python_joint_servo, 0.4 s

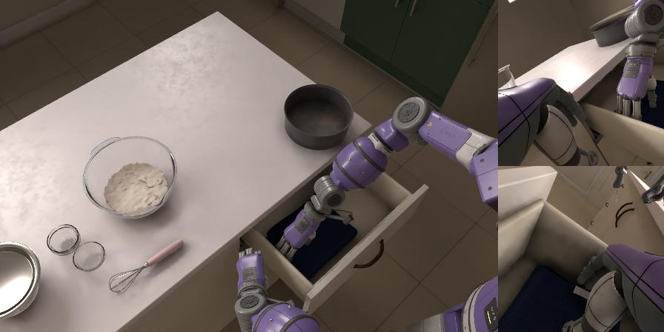R joints 53 61 -87 85 90 -14 -31, 394 -281 775, 0 -1 -100, 74 67 0, 58, tips 15 10 124, 21 83 125, 4 84 126, -12 84 121. L joints 90 -5 -136 42 -165 -35 -91, 506 -151 904, -10 -29 -95, -25 93 -26, 45, tips 15 -17 124, 21 -77 125, 4 -77 125, -13 -78 121. Torso joints 524. Camera 510 310 2047, 3 -57 -82, -100 -5 0
right.servo_j([0.917, 1.070, -1.525, 1.491, 1.568, -0.241, -0.548])
right.gripper.move(0.058)
right.move_thumb(0.015, 0.010, 0.124)
right.move_index(0.021, 0.083, 0.125)
right.move_middle(0.004, 0.084, 0.126)
right.move_ring(-0.012, 0.084, 0.121)
left.servo_j([1.579, -0.085, -2.365, 0.733, -2.879, -0.607, -1.588])
left.gripper.move(0.045)
left.move_thumb(0.015, -0.017, 0.124)
left.move_index(0.021, -0.077, 0.125)
left.move_middle(0.004, -0.077, 0.125)
left.move_ring(-0.013, -0.078, 0.121)
torso.move(0.524)

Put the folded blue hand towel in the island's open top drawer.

right.servo_j([0.963, 1.145, -1.518, 1.610, 1.440, -0.294, -0.390])
right.gripper.move(0.059)
right.move_index(0.021, 0.084, 0.125)
right.move_middle(0.004, 0.085, 0.125)
left.gripper.move(0.046)
left.move_thumb(0.015, -0.016, 0.124)
left.move_ring(-0.012, -0.077, 0.122)
